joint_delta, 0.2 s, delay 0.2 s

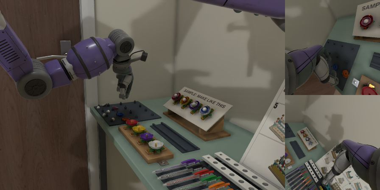R joints 89 44 -38 115 64 -102 35, 493 -163 372, 0 0 -100, 95 30 0, 96, tips 15 -12 123, 21 106 124, 4 106 125, -13 107 122. L joints 42 22 -7 96 0 -104 49, 494 322 73, -20 -9 -98, -62 -76 20, 24, tips 16 -20 106, 16 -73 108, 6 -44 74, -10 -40 66. Torso joints 480. Base. Camera 83 -458 339, 51 82 -27, 85 -53 1

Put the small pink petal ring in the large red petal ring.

Rt500500500 L575539545318512546476499t501500500i500502499m500500500r500500499 B500500500
